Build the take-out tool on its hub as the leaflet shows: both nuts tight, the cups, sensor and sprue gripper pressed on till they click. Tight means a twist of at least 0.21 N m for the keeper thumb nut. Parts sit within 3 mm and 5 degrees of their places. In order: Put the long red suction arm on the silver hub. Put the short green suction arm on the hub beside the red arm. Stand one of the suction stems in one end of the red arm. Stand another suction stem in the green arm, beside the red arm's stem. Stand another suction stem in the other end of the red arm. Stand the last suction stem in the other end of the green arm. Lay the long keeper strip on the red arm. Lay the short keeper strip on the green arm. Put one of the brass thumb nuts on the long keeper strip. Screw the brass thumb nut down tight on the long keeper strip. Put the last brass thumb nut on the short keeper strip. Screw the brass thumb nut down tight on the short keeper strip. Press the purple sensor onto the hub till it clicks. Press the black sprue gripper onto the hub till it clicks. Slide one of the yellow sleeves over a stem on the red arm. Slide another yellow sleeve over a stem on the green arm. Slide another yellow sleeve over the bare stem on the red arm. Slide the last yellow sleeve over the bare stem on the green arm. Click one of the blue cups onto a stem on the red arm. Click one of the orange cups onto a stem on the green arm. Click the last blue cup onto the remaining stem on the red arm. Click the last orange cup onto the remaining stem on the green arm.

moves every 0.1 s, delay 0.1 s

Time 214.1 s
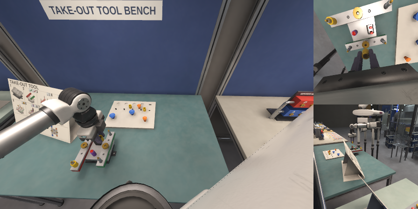C544 R436618315500600501504499600020e402556230

R498510470
R499511483
R499507493
hold
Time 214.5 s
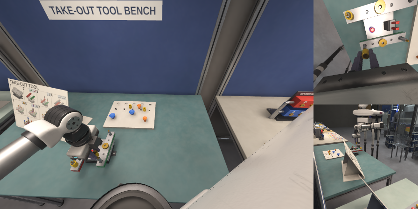C544 R434622302500600501504499600020e405559216

R500500500
hold
R500501500
R501503500
R501505500499500500500
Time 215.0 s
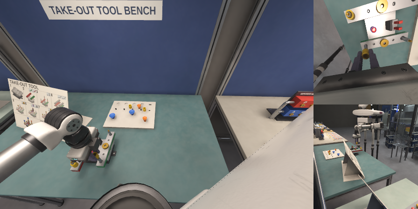C544 R434623301500600501504499600020e405560215

R501508501
R500510501
R500511500
R500511500
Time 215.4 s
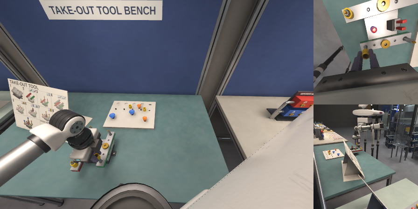C544 R434626301500600499504501600020e404561216

R501512500
R501512500
R500512500
R500511500
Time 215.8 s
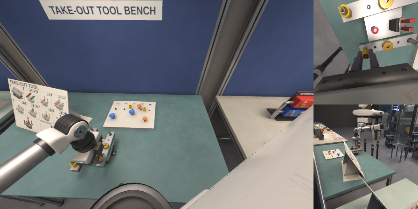C544 R435632301500600499504501600020e403563217

R500509500
R500506500
R500503500
hold
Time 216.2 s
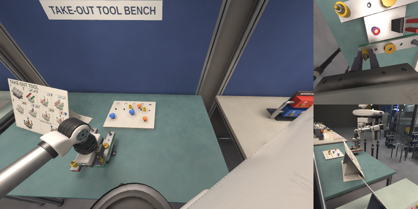C544 R434635302500600500504500600020e403565217

hold
R500501500500500500516
hold
hold
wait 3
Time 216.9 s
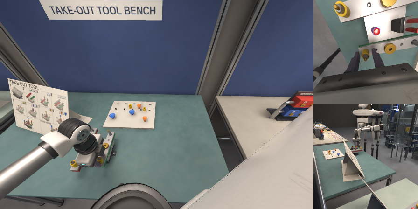C544 R434635302500600500504500600036e403565217

R500491500
R500475500
R500464506500501500500
R502461518500502500500
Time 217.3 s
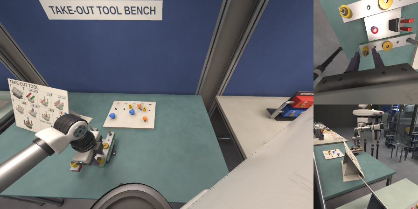C544 R435628302500600500504500600036e404563217

R505469532500503500500
R506483545500504500500
R507495552500503500500
R508502554500503500500
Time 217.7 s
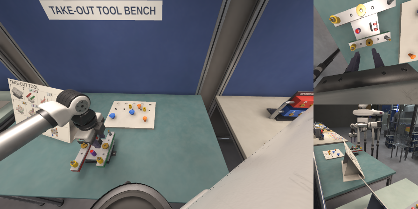C544 R437617317500600500509500600036e402556230

R508506554500503501500
R508510554501503501500
R508512554501503500500
R508513553
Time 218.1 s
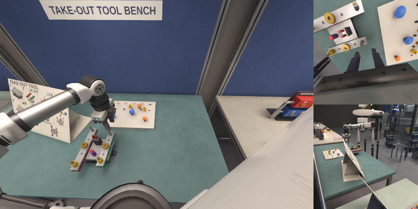C544 R441620340500600499513501599036e401556256

R507515553501502500500
R507516553501503500500
R507517552501503500500
R507518552501502501500
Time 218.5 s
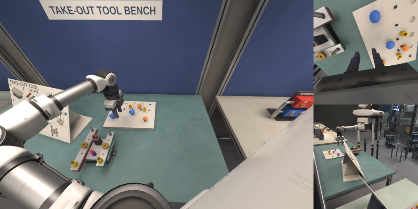C544 R445626363501600499517501599036e406561278

R507519552501502501500
R507520551501503500500
R507521549501504500500
R506521546501504501500
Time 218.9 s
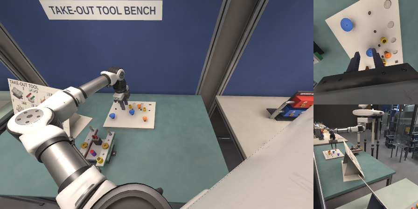C544 R449635385501600499521501598036e416567298

R505519538
R503516526501502500500
R501511514
R499505506
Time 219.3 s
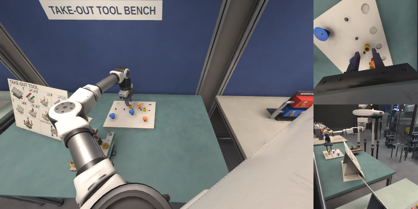C544 R451642399501600499524501597036e427574311

R499502501501500501500
hold
R500500500
R500505500
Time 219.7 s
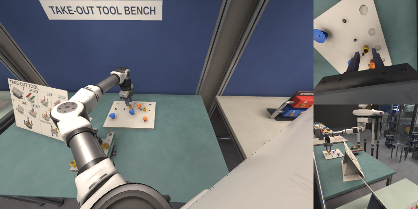C544 R451643400500600500525500597036e428575312

R501516500
R501521500
R500519500501500500500
R500513499
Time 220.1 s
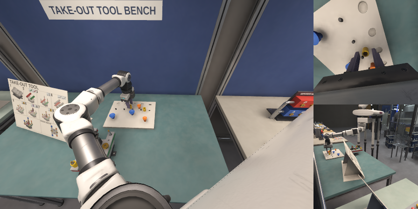C544 R451649400500600500525500597036e428577312

hold
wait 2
R500500500500500500464
hold
hold
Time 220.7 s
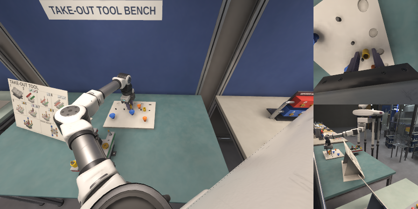C544 R451652399500600501524499597036e428579312

hold
hold
hold
R499492499
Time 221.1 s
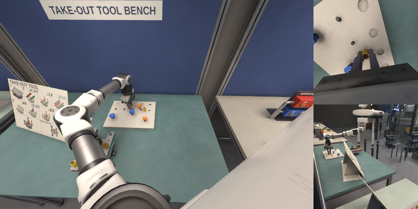C544 R451652399500600501524499597019e428579312

R497477496
R490468486
R481469472
R474473463
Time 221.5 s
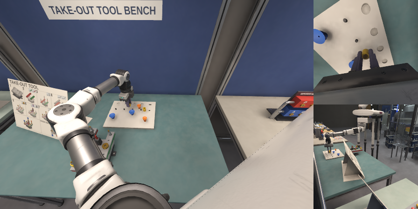C544 R449644397499600501525499597019e425574309

R472477459
R472480458
R471482457
R470483457
